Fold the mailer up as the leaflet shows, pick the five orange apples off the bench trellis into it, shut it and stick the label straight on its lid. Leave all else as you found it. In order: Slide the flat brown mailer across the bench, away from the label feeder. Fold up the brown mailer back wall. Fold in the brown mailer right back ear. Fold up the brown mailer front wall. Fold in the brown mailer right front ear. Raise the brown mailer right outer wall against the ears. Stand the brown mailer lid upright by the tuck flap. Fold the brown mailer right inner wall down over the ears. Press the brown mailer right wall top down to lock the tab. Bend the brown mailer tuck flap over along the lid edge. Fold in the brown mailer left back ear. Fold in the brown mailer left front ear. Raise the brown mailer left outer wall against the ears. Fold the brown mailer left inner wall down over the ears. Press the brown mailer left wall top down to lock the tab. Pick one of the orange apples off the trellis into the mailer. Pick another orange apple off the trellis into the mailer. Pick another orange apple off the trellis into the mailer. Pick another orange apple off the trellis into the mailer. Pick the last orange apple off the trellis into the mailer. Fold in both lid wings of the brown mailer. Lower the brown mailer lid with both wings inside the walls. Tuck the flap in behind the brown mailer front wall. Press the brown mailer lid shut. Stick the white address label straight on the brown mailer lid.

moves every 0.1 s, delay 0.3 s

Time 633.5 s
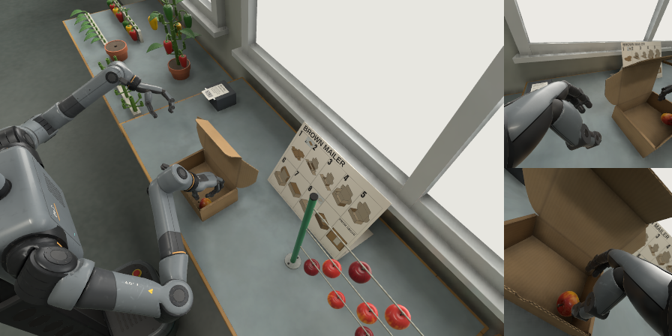C553 R466744406500600500583500556070t519505623i528592625m506592625r488533595e453713301 L413722490530578446412500452050t517486623i527421625m506420625r484420621e308715457

R554483465513511502500e492489461
R556482467516510502500e489491464
R551481465518513500500e485494465
R545480460520517498500
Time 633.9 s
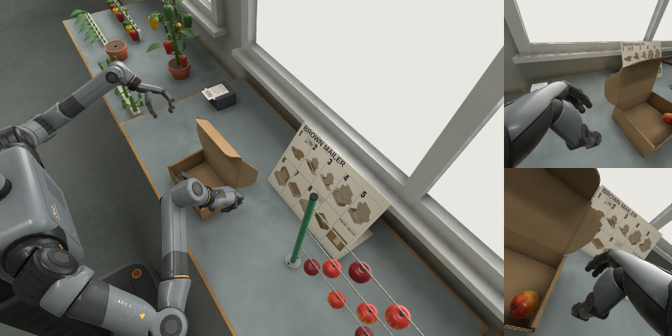C553 R486738387498599511593497537070t519505623i528592625m506592625r488533595e451708282 L413722490530579446412500452050t517486623i527421625m506420625r484420621e308715457

R534480454521522496500
R526481448523528495500
R520482447524531494500
R518483447524532493500
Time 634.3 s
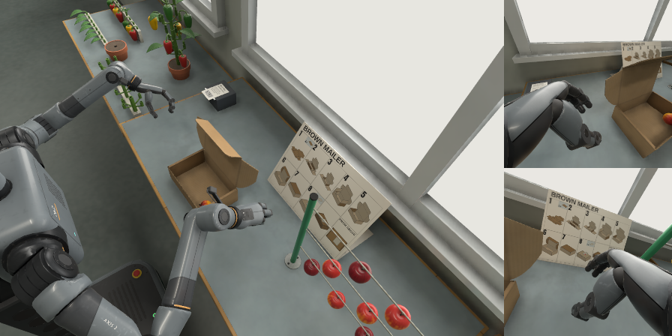C553 R508729372505592539599489514070t519505623i528592625m506592625r488533595e442708267 L413722490530578446412500452050t517486623i527421625m506420625r484420621e308715457

R518483446524532493500
R518484447524533494500e468532507
R518484447524533494500e475530515
R518483449524533493500e483528523
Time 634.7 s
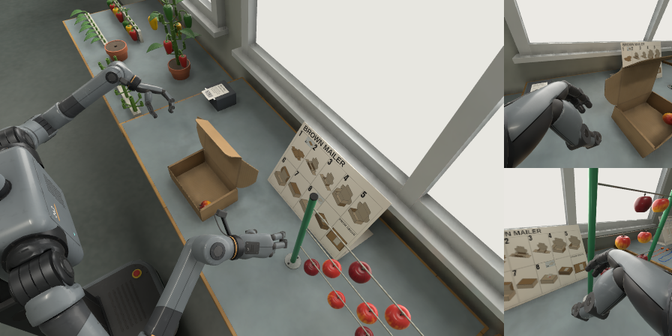C553 R518720349535572560592485464070t519505623i528592625m506592625r488533595e425719261 L413722490530579446412500452050t517486623i527421625m506420625r484420621e308715457

R519485452524532494500e492525528
R521487459522529494500e502519531
R527495478515521496500e514511529
R531503498508512498500e521503526
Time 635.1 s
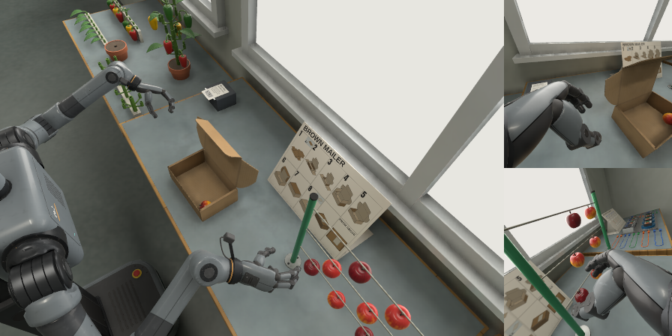C553 R527711326570545556563499422070t519505623i528592625m506592625r488533595e417731269 L413722490530579446412500452050t517486623i527421625m506420625r484420621e308715457

R529508509504505499500e521499521
R523508511
R512504507
R503501503
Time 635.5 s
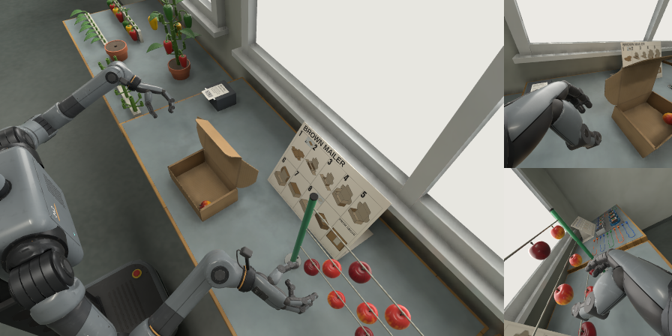C553 R540709318585531543541513410070t519505623i528592625m506592625r488533595e424733279 L413722490530579446412500452050t517486623i527421625m506420625r484420621e308715457

hold
hold
hold
hold
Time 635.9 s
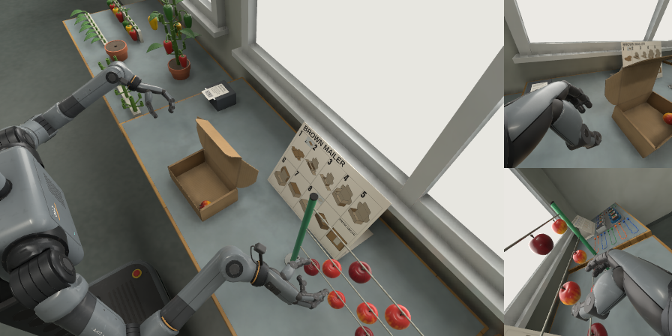C553 R545710320585531543541513410070t519505623i528592625m506592625r488533595e426733282 L413722490530579446412500452050t517486623i527421625m506420625r484420621e308715457

hold
R500501501
hold
R500500500
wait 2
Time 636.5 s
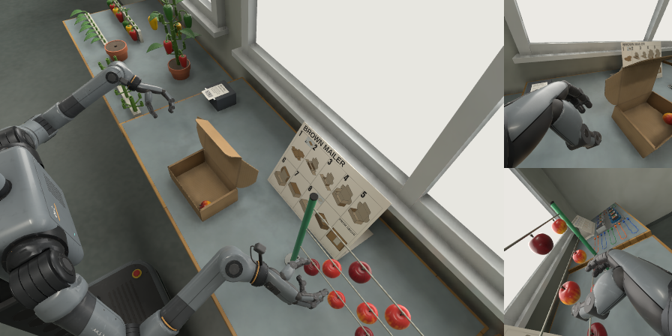C553 R545711320585531543541514410070t519505623i528592625m506592625r488533595e426733282 L413722490530579446412500452050t517486623i527421625m506420625r484420621e308715457

R510503505
R520506510
R524508513
R523508512e516493512
R519506510e514493510
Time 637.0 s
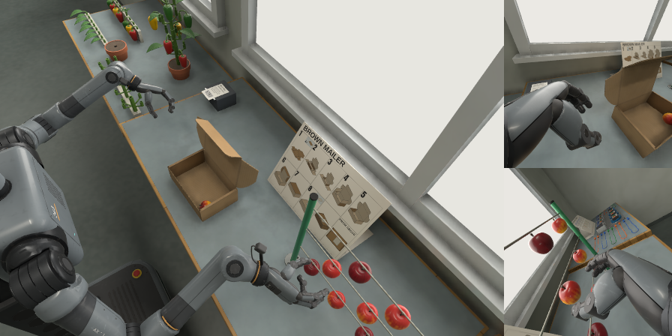C553 R548712322585531543541513410070t519505623i528592625m506592625r488533595e429732285 L413722490530579446412500452050t517486623i527421625m506420625r484420621e308715457

R517504508e512494510
R516506508e511495510
R515505508
R513502506 L500500500
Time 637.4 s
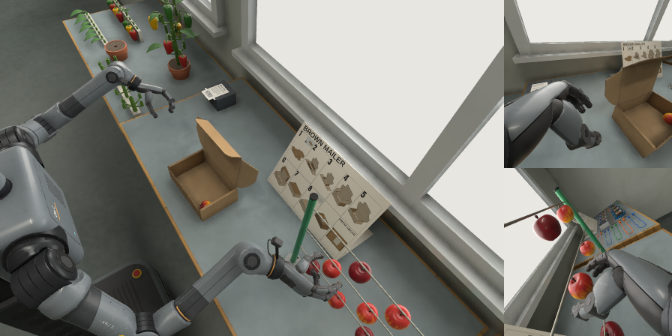C553 R557715327585531543541514410070t519505623i528592625m506592625r488533595e435729290 L413722490530579446412500452050t517486623i527421625m506420625r484420621e308714457

R510500505
R505499502
hold
hold
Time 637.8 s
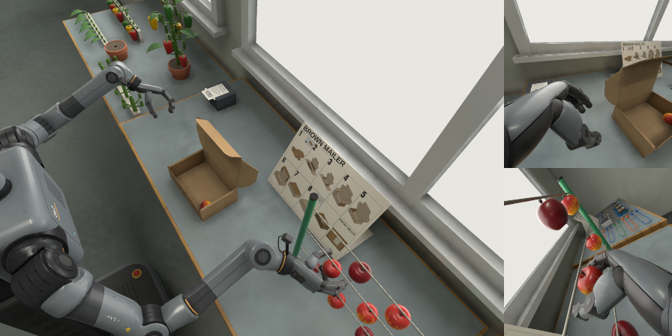C553 R564716330585531543541513410070t519505623i528592625m506592625r488533595e439727294 L413722490530579446412500452050t517486623i527421625m506420625r484420621e308715457

hold
Rt501509501i499495501m500495500
Rm500497501
Rt501509501i500498501
Rt501509500i500498501m500498501
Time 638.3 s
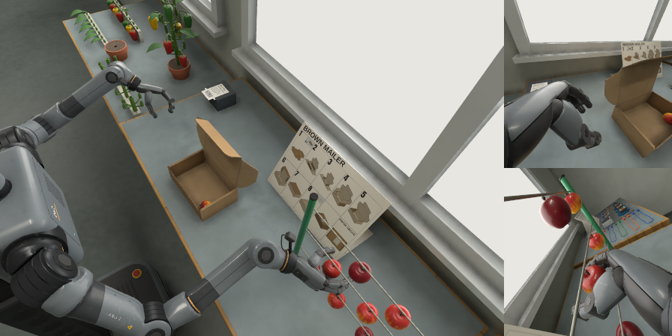C553 R565716330585531543541514410070t519506623i528592625m506592625r488533595e439727294 L413722490530579446412500452050t517486623i527421625m506420625r484420621e308715457

Rt501509500i500498501m500498501
Rt501509500i500496501m500498501
Rt501508500i500495500m500498501
Rt501508500i499495500m500498501
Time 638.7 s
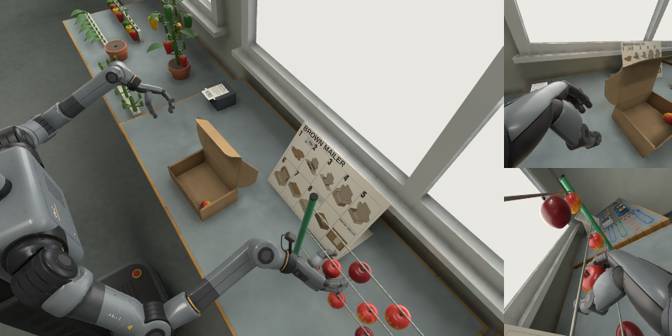C553 R565716330585531543541513410054t520517624i527588626m506588626r488533595e439727294 L413722490530579446412500452050t517486623i527421625m506420625r484420621e308715457

Rt501509499i500495500m500498501
Rt501508499m500497501
Rt501508499i500497500m500497500
Rt501509498m500496500
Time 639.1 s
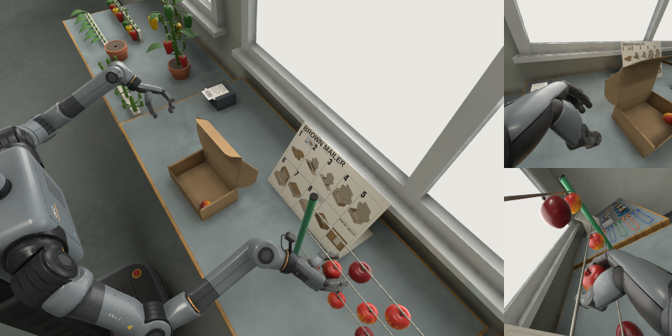C553 R564716330585531543541513410041t522527624i527583627m506586627r488533595e439727294 L413722490530579446412500452050t517486623i527421625m506420625r484420621e308715457

R499500500t501509498m500496500
R494498497t501509498
R487495493t501509498m500496500
R479492489t501509498m500496500
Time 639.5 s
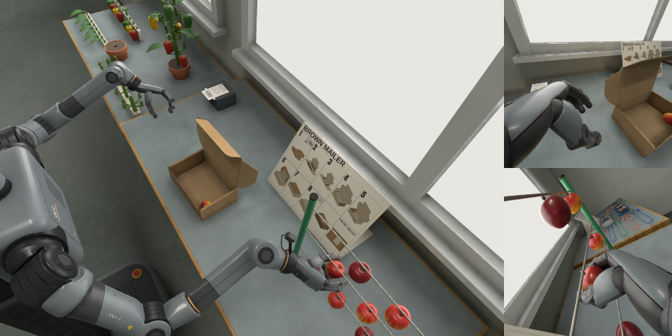C553 R564716330585531543541513410034t522532624i527583627m506582628r488533595e439727294 L413722490530579446412500452050t517486623i527421625m506420625r484420621e308715457

R472489486t501509498e484507481
R464486482e478508476
R457485480499500500500e473508474
R455487485497496501500e471506472
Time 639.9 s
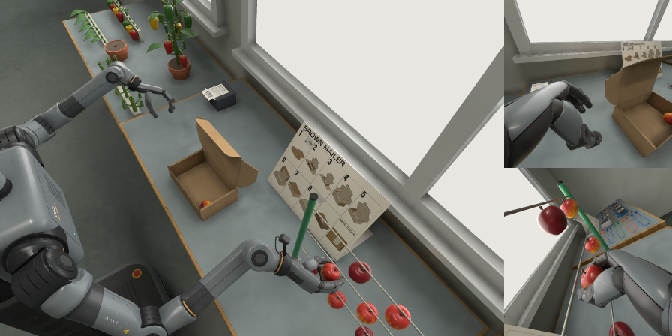C553 R557714327585531543541514410030t523534624i527584627m506577628r488533595e434730288 L413722490530579446412500452050t517486623i527421625m506420625r484420621e308715457

R458492495493491502500e473502472
R466502516486482503500e481495471
R473511537479473505500e491486470
R477517548476469506500e503479472
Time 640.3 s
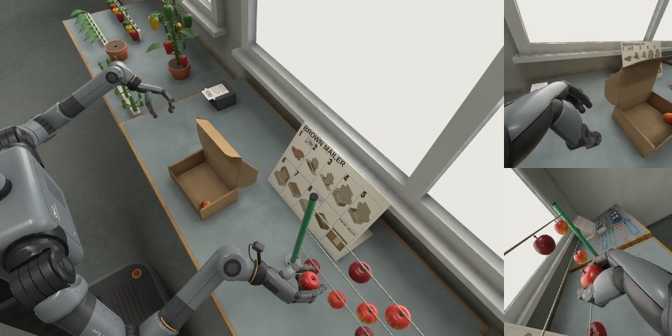C553 R539708320583533545544511411030t523534624i527585627m506576628r488533595e422733276 L413722490530579446412500452050t517486623i527421625m506420625r484420621e308715457

R478519552475467507500e513474476
R478519554475466507500e522470482
R478518556475466507500e531466490
R478518556475466507500e537465499
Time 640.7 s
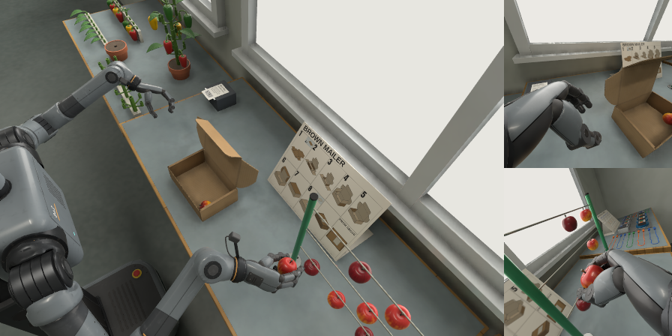C553 R526714336558555560575491435030t523534624i527585627m506576628r488533595e422725265 L413722490530579446412500452050t517486623i527421625m506420625r484420621e308715457

R477519555474466507500
R475519554475468506500
R471519552476471505500
R461519546478477504500
